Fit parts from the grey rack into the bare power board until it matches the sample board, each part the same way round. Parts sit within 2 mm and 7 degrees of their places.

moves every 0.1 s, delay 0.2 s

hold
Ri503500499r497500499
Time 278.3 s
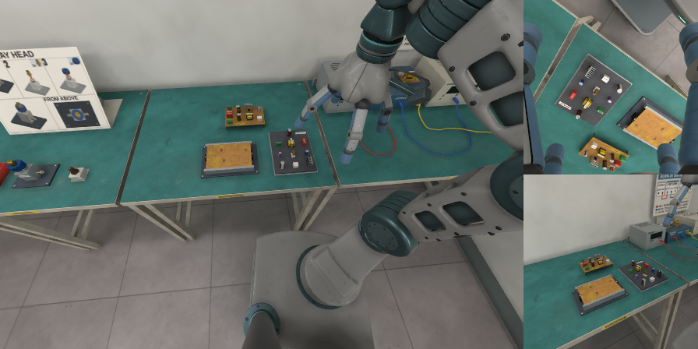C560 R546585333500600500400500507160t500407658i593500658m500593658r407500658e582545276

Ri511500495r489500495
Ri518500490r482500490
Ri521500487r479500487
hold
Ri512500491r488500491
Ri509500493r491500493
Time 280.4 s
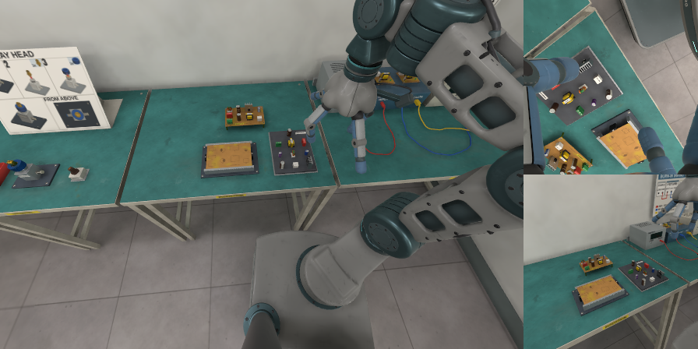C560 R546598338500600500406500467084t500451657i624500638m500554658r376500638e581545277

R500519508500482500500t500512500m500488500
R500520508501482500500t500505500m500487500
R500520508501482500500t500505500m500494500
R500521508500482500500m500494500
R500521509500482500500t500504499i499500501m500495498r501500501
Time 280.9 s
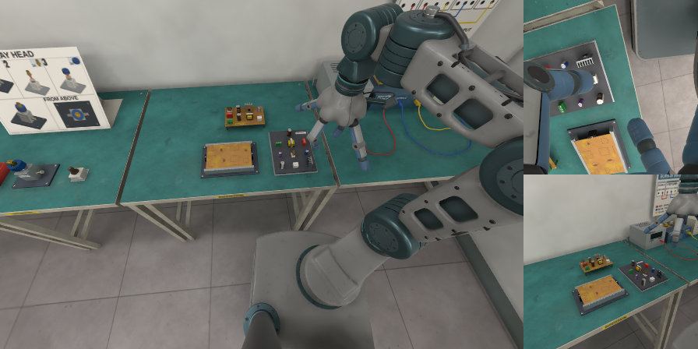C560 R546609342500600500422500438053t500465657i624500638m500536658r376500638e580544279

R500521509500481500500t500509497i497500503m500486495r503500503
R499520508501481500500t500499500i499500500m500499500r501500500
R499521508501482500500t500497501
R499521508501482500500
R500520508500483500500i501500499r499500499
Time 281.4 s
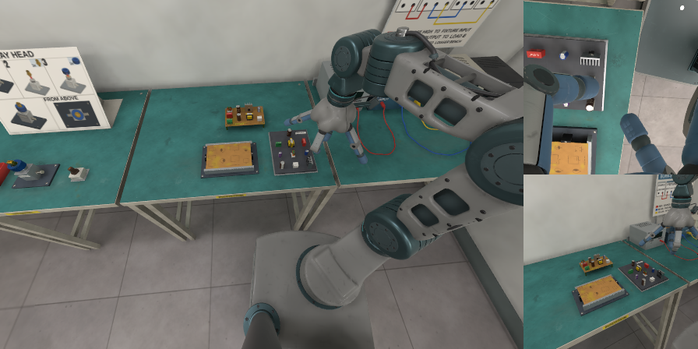C560 R545620347500600500447500415043t500468657i623500639m500530656r377500639e578544283

R500519508500483500500
R500519507500483500500
R500518507501484500500
R500517507501486501500
R500516506500487500500
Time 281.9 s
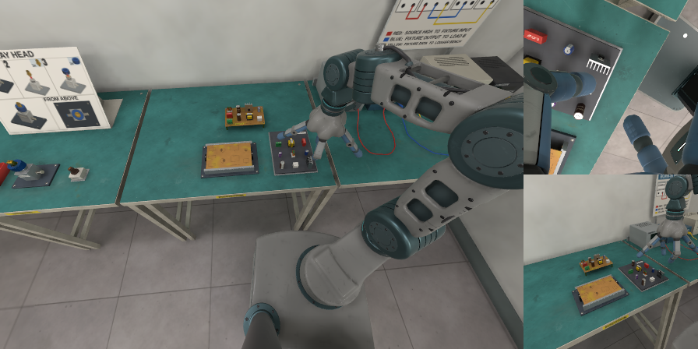C560 R545631351500600499476499403047t500467657i624500638m500533657r376500638e575545289

R500514506500487500500
R499513505501488500500
R500512504501490500500
R500511504500491500500
R500508504500492500500
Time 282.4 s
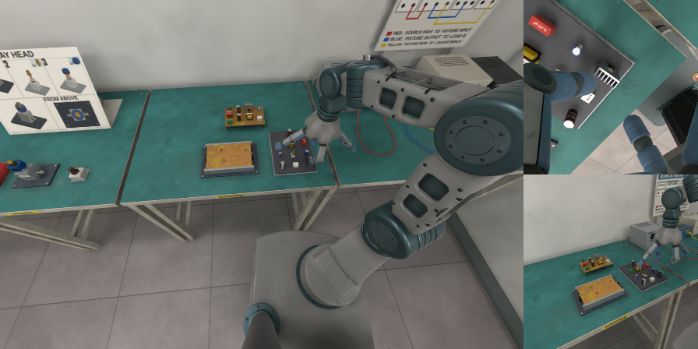C560 R545638354500600500499500400047t500467657i624500638m500533657r376500638e573546293

R500507503500494500500
R501504501500496500500
hold
R500500500
hold
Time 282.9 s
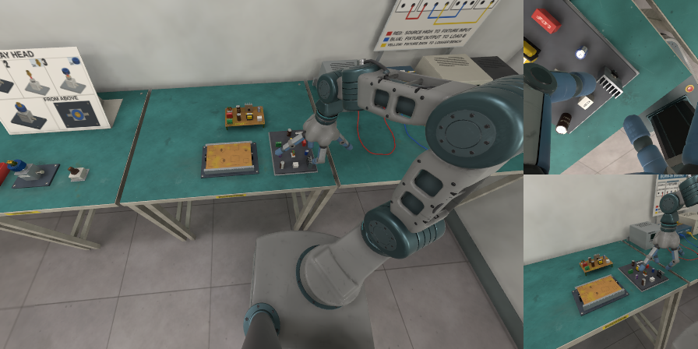C560 R545641355500600499509499400047t500467657i624500638m500533657r376500638e572546296

hold
R500502500
R500505500
R501508500
R501510500
R501512500
R500513500501500500500
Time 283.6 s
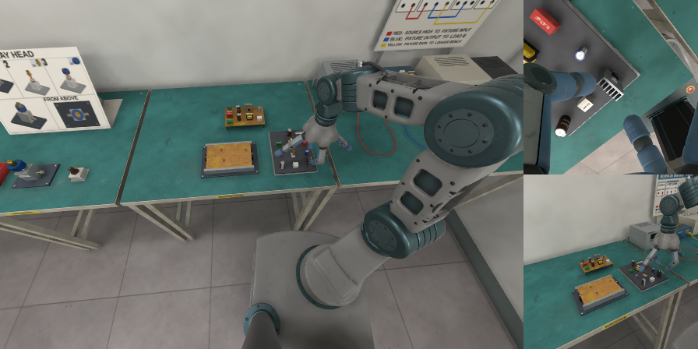C560 R546644355500600499509499400047t500467657i624500638m500533657r376500638e572546297

R501513500
R501512500
R500512500
R500510500
R500508500
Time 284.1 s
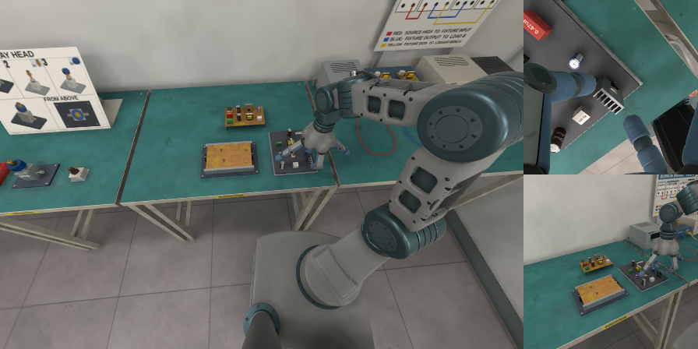C560 R546651355500600500509500400047t500467657i624500638m500533657r376500638e570547299

R500506500
R500503500
R500501500500500501500
hold
hold
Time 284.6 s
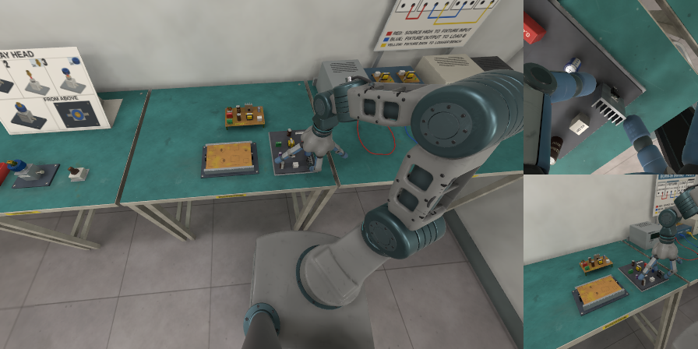C560 R546654355500600500509500400047t500467657i624500638m500533657r376500638e570548301

hold
R500500499t500504500m500496500
hold
R500499499t500505500m500495500
Rt500504500m500495500
Rt500504500m500496500
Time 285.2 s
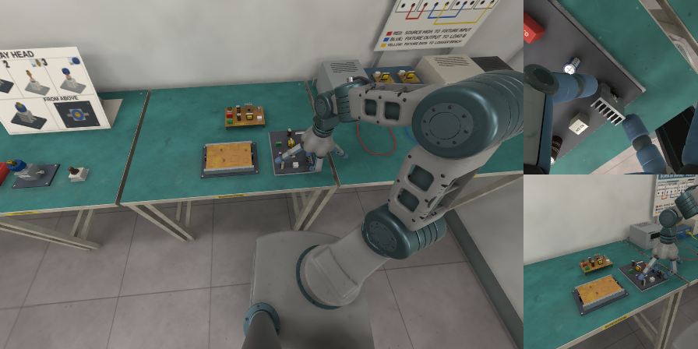C560 R546654355499600500509500400040t500470657i624500638m500530657r376500638e570548300

Rt500505500m500495500
Rt500505500m500495500
Rt500501500m500499500
Rt500510495i498500501m500485492r502500501
Rt500519489i495500504m500471483r505500504
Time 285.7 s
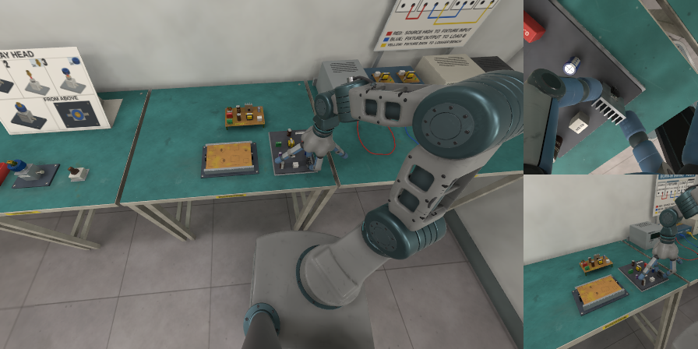C560 R546654355499600500509500400031t500475658i624500638m500525658r376500638e570548300

Rt500525485i493500506m500462475r507500506
Ri493500505m500463476r507500505
R500500500t500523487i493500505m500463475r507500505
R500499500i493500505r507500505
R500497500i493500505r507500505
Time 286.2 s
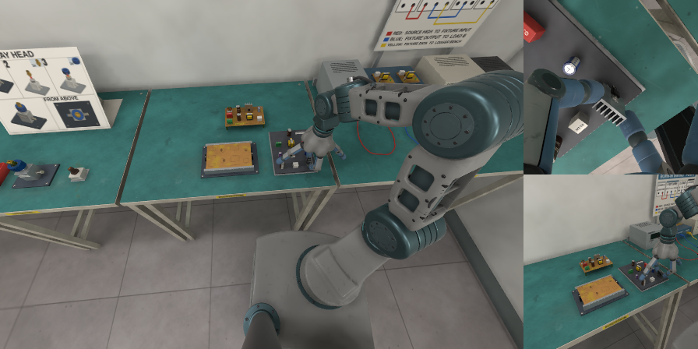C560 R546654355499600500509500400027t500478656i616500645m500524657r384500644e570548300

R500495500i493500505r507500505
R500492500i493500504r507500505
R500489500i493500504r507500504
R500486500i492500504r507500504
R500485500i493500504r507500504
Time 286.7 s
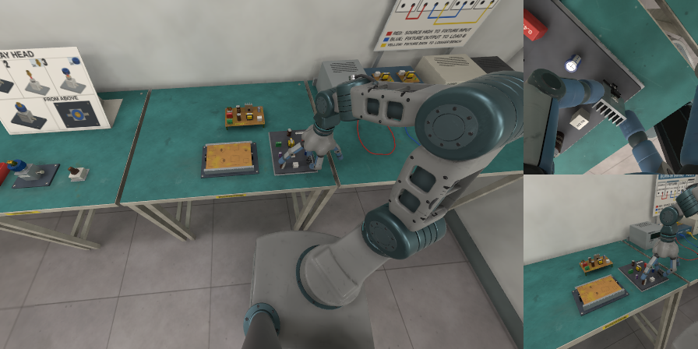C560 R546651355499600500509500400027t500478656i606500651m500524657r392500650e571547298

R500485500i495500503m500462475r507500504
R499486501500501500500
R497488501500503500500
R494490502500507500500
R489493503500510500500
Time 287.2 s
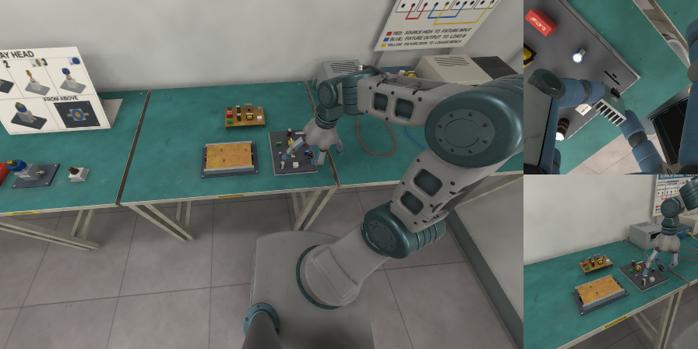C560 R546643355499600500508500400027t500478656i598500656m500524657r402500656e572546295

R485496503499513500500
R482498504499515500500
R478499506500517500500
R475501506500517501500
R472501506500517501500
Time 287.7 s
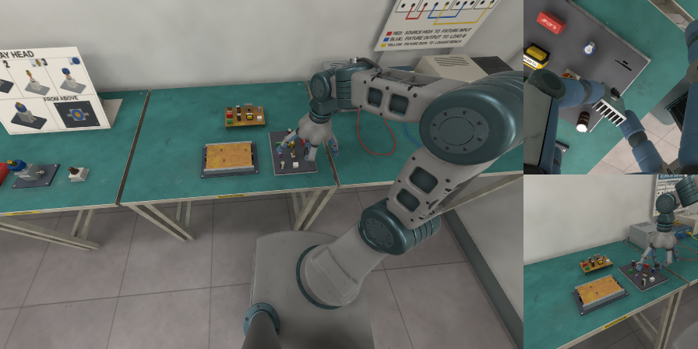C560 R538641357499600500485500401027t500478656i598500656m500524657r402500656e569546299

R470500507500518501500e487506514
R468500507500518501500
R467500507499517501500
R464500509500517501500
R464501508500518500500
